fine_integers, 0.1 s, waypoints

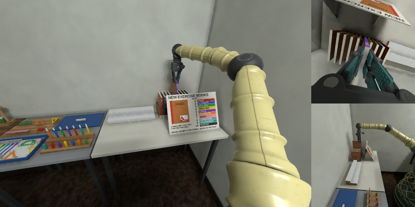R 838 -628 338, 0 -2 -100, 32 95 -2, 11. Base. Head -29 28. Camera 131 -46 607, 77 -43 -47, -48 -88 0
83821,-62845,33832,5063,30986,-376,1072,0,0,0,-5052,4899

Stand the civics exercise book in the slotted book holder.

83971,-62950,32620,5076,31016,-318,0,-1,11,-1,-4966,4946
